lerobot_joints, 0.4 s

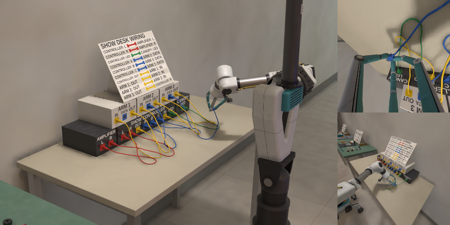R joints 48 76 -60 109 39 -72 -8, 609 -570 83, 45 -39 -80, 65 76 0, 7, tips 0 -22 198, 1 2 198, -6 2 200. Torso joints 351. Base. Camera -568 1484 940, 54 -76 -35, -81 -58 1
{"j1.pos": 48.3, "j2.pos": 75.9, "j3.pos": -60.5, "j4.pos": 109.3, "j5.pos": 39.3, "j6.pos": -72.3, "j7.pos": -8.5, "grip.pos": 4, "thumb_x.pos": 0.0, "thumb_y.pos": -21.6, "thumb_z.pos": 198.0, "index_x.pos": 0.7, "index_y.pos": 1.7, "index_z.pos": 198.2, "middle_x.pos": -6.0, "middle_y.pos": 1.5, "middle_z.pos": 200.4, "t1.pos": 351.0, "forward.pos": 0.0, "left.pos": 0.0, "turn_left.pos": 0.0}

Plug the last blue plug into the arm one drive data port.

{"j1.pos": 49.7, "j2.pos": 73.4, "j3.pos": -61.4, "j4.pos": 120.7, "j5.pos": 37.6, "j6.pos": -78.5, "j7.pos": -7.5, "grip.pos": 15, "thumb_x.pos": 0.0, "thumb_y.pos": -2.9, "thumb_z.pos": 192.6, "index_x.pos": -23.8, "index_y.pos": -13.8, "index_z.pos": 184.7, "middle_x.pos": 24.0, "middle_y.pos": -13.5, "middle_z.pos": 184.4, "t1.pos": 351.6, "forward.pos": -0.1, "left.pos": 0.0, "turn_left.pos": 0.0}
